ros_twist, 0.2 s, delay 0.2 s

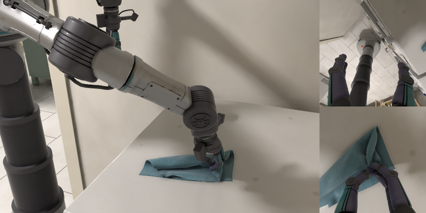R 384 -389 25, 31 22 -93, 61 -79 2, 0, tips 0 -5 97, 8 3 97, -8 0 97. L 271 -52 195, 0 0 -100, 0 -100 0, 83, tips 0 50 96, 8 -49 97, -8 -49 97. Camera 83 -926 456, 30 85 -43, 94 -35 -4

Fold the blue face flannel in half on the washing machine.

right_twist: {linear: {x: 0.036, y: -0.037, z: 0.024}, angular: {x: -0.16, y: 0.00, z: 0.04}}
right_gripper: {position: 0.001}
right_thumb: {thumb_x: 0.000, thumb_y: 0.000, thumb_z: 0.000}
right_index: {index_x: 0.000, index_y: 0.000, index_z: 0.000}
right_middle: {middle_x: 0.000, middle_y: 0.000, middle_z: 0.000}
left_twist: {linear: {x: 0.000, y: 0.000, z: 0.000}, angular: {x: 0.00, y: 0.00, z: 0.00}}
left_gripper: {position: 0.083}
left_thumb: {thumb_x: 0.000, thumb_y: 0.000, thumb_z: 0.000}
left_index: {index_x: 0.000, index_y: 0.000, index_z: 0.000}
left_middle: {middle_x: 0.000, middle_y: 0.000, middle_z: 0.000}
